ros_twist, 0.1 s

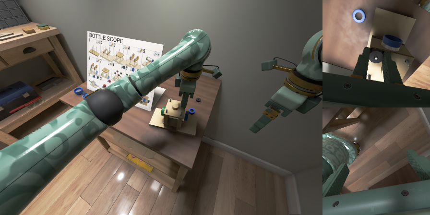R 453 -298 925, 1 1 -100, 63 -78 0, 108. L 564 -71 874, 0 1 -100, -98 20 0, 24. Base. Head 3 48. Camera 214 4 1221, 67 3 -74, 5 -100 0

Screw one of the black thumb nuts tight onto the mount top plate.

right_twist: {linear: {x: 0.000, y: 0.000, z: 0.000}, angular: {x: 0.00, y: 0.00, z: 0.00}}
right_gripper: {position: 0.108}
left_twist: {linear: {x: 0.000, y: 0.000, z: 0.000}, angular: {x: 0.00, y: 0.00, z: 0.00}}
left_gripper: {position: 0.000}
cmd_vel: {linear: {x: 0.000, y: 0.000}, angular: {z: 0.00}}
head: {pan: 0.00, tilt: 0.00}
